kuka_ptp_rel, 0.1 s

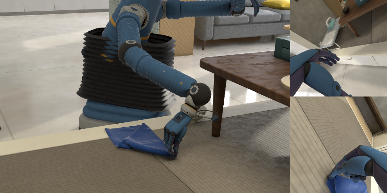R joints 97 71 -68 39 49 -91 88, 625 -1091 36, -12 9 -99, -52 -85 -1, 0, tips 16 35 144, 15 50 143, 6 35 73, -9 34 62. L joints 121 22 -58 114 63 -115 76, 703 -28 427, 0 0 -100, -100 0 0, 116, tips 15 27 139, 23 -111 142, 6 -111 142, -10 -112 137. Torso joints 11. Camera 992 -2520 749, -31 90 -32, 94 33 2

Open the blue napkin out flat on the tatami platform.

R: PTP_REL {A1 0.28, A2 -1.00, A3 -0.02, A4 -2.06, A5 -0.39, A6 0.93, A7 -0.88}
